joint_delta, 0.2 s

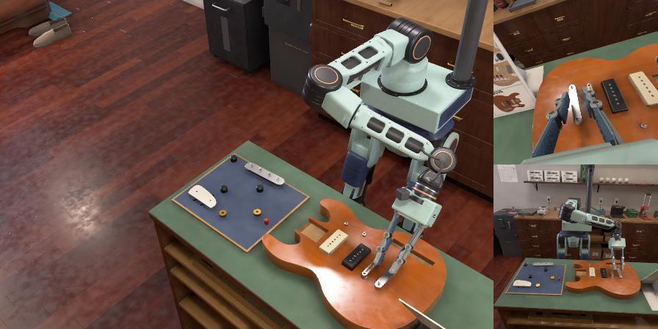R joints 11 86 75 114 -137 88 -69, 550 301 936, 72 0 -69, 0 -100 -1, 31. Torso joints 433. Base. Camera 1391 715 2097, -51 -54 -67, -68 73 -7

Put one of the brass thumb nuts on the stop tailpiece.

R568482516538529476469508 T496 B500500500
